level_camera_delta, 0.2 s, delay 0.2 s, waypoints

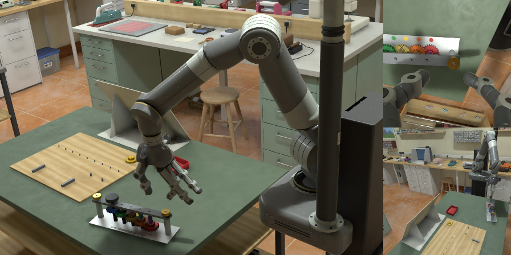R -173 871 1374, 0 100 -1, 89 -1 -45, 53, tips 0 -40 176, 30 123 159, 0 37 178, -30 123 159. Base. Camera 1042, -4 43 90, 100 8 0

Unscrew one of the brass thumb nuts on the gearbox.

R512513493501519500499t500500500i500503498m500500500r500503498 B500500500
